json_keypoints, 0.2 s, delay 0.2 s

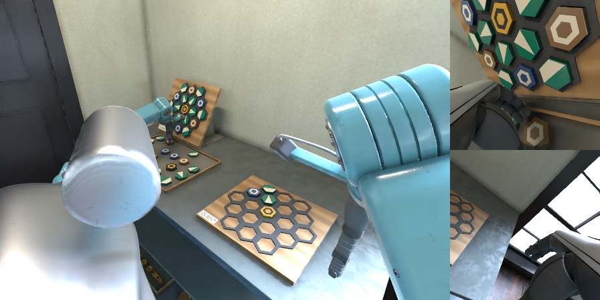R 482 -297 296, 0 0 -100, 100 0 0, 96, tips 15 -12 123, 21 106 124, 4 106 125. L 598 686 37, 0 0 -100, -39 -92 0, 50, tips 15 -14 124, 21 -79 125, 4 -79 125. Base. Camera 199 -374 550, 51 73 -46, 83 -56 3
{"right": {"points": [481.6, -297.2, 415.7, 423.6, -297.2, 295.7, 539.6, -297.2, 295.7], "thumb": [15.1, -11.9, 123.1], "index": [21.2, 105.6, 124.3], "middle": [4.1, 106.2, 125.3]}, "left": {"points": [598.2, 686.2, 157.0, 584.5, 654.2, 37.0, 611.8, 718.6, 37.1], "thumb": [15.3, -14.5, 124.4], "index": [21.3, -79.4, 125.2], "middle": [3.8, -79.5, 125.1]}, "base": [0.0, 0.0, 0.000]}

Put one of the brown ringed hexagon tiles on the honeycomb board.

{"left": {"points": [598.3, 686.1, 149.5, 584.3, 653.6, 29.4, 612.2, 719.1, 29.5], "thumb": [15.6, -14.1, 124.4], "index": [21.3, -79.8, 125.2], "middle": [3.8, -79.3, 125.0]}, "base": [0.0, 0.1, 0.000]}
